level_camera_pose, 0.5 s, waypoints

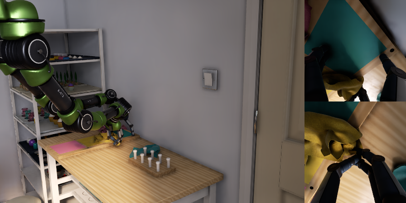R -217 575 1601, 7 97 23, 98 -3 -20, 0, tips 0 6 140, 12 9 150, -12 -7 142. L -199 572 1751, 0 100 1, 97 0 -25, 124, tips 0 70 145, 12 -71 145, -12 -72 145. Base. Camera 1383, -1 21 98, 100 3 0
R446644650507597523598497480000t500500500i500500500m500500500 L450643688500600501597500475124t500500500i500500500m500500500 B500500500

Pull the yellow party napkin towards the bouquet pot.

R446644650507597523598498480000t500521484i500466479m500484489 L449648687500600500597500474109t500498501i500504502m500505502
